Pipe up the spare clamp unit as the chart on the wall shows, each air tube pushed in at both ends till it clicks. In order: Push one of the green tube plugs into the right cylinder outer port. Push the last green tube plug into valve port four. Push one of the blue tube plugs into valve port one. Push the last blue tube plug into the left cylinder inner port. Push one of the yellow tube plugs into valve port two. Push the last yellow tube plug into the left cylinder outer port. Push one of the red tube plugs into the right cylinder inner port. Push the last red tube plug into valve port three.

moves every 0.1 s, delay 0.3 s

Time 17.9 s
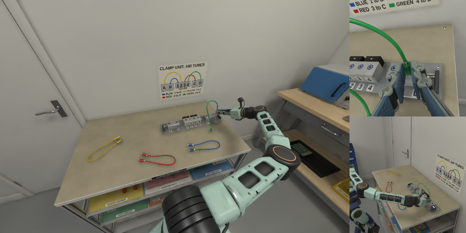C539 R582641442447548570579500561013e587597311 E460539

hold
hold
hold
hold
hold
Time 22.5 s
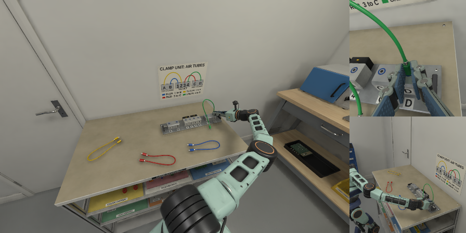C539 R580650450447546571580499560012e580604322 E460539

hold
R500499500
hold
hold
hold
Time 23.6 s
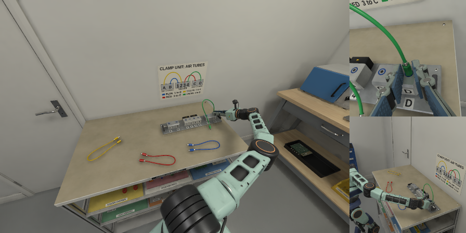C539 R580649450447548570580500560024e580602322 E460539

R511488485500500500509
R514481476498500499500e516488475
R512478473495500497500
R498487480490501493500
R482499490486501491500
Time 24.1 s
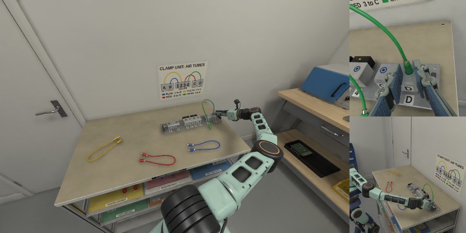C539 R582647447447548570580500560023e583600318 E460539

R474503494485502490500
R474502491485503490500
R474497483485504490500
R474492476484504490500
R476489471485504490500
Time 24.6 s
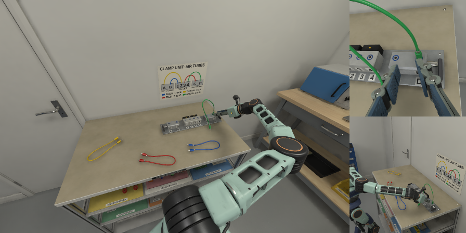C539 R578642438457567560582501558032e587583311 E460539

R478491471486505491500e481454499
R483501479487504493500
R488510490489503494500
R493514499492502496500
R496513502495501498500
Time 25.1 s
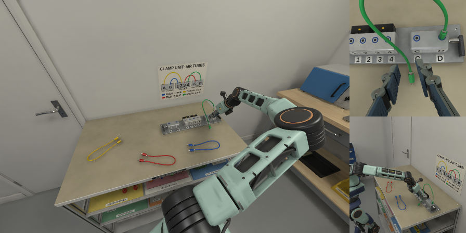C539 R565638425476587542587500550032e580555311 E460539

R499507502
hold
hold
R500500500
R501501501499500500500
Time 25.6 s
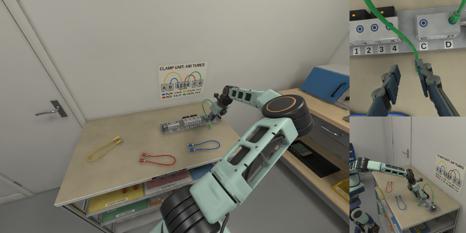C539 R561644423483593532588500547032e574552317 E460539

R502506503496500500500
R503511506493500501500
R504516508490500502500
R506518509488500503500
R505518508490500502500
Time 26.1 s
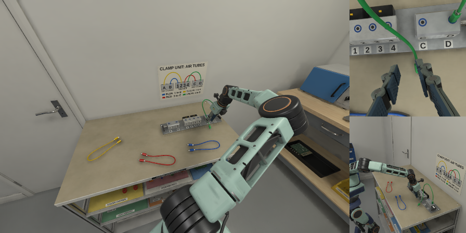C539 R562646424482595526588503547032e572555322 E460539

R504517505492501501500
R504515501495501501500
R503515499
R503514497
R502511497
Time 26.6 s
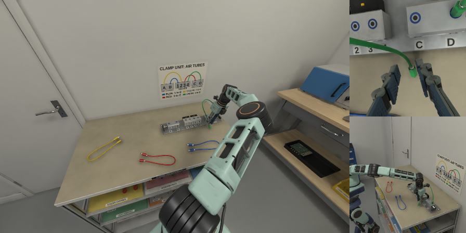C539 R564654427478597510588515545032e567567334 E460539

R501506499
hold
hold
R500499500500500500468
hold
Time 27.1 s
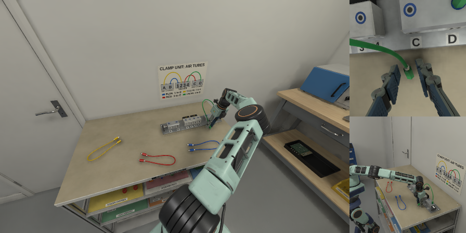C539 R565660426478597510588515545032e567571335 E460539

R500500500
hold
hold
hold
R500498500
R500489500502500501500
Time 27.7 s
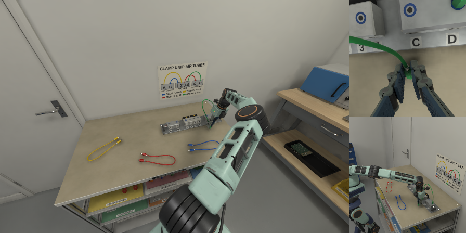C539 R565660426478597510588515545013e567571335 E460539

R499478501506500501500
R496471504510500502500e513479477
R491470507514501503500e517480473
R486478511516502503500e516483472
R482486513518502503500
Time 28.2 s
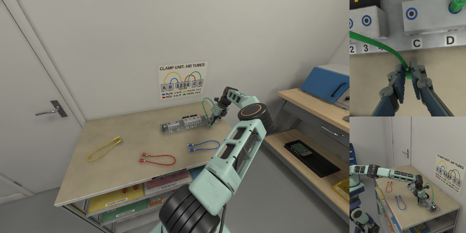C539 R565655427478596514588514545012e569567332 E460539

R482491513518502503500
R484493509516502504500
R487494506515501505500
R488495504515501506500
R489495502515501506500
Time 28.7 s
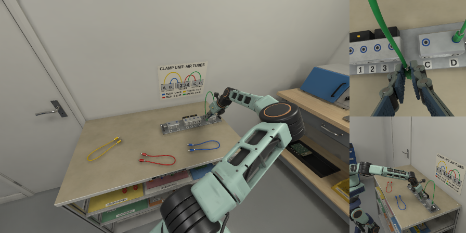C539 R557644432475587543589504545012e576558318 E460539

R490495501514500506500
R490496501513500507500
R490496504513500506500
R490499511511500505500
R490503518507500503500
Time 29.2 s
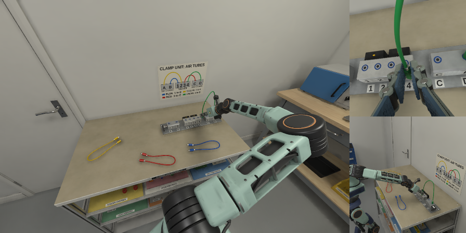C539 R551641435468569565590500544012e584562308 E460539

R493506519
R495504515501501500500
R498502507501501500500
hold
hold
